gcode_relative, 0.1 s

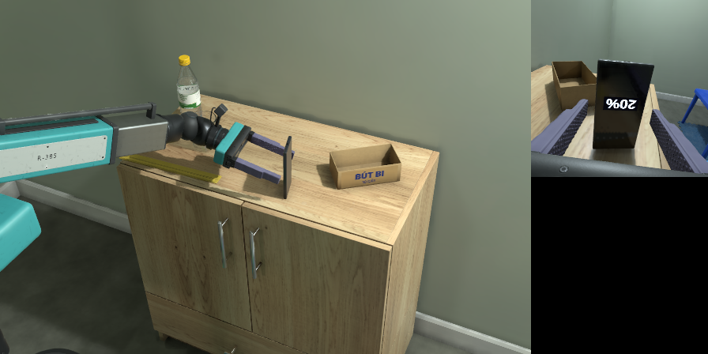R 658 -423 879, 9 -96 -26, -100 -9 -1, 93. Camera -553 -1040 1943, 68 38 -63, 45 -89 -4

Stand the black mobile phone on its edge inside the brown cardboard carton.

G91 G1 X1.1 Y0.4 Z1.5 A2.0 B0.1 C-3.3 S93.4
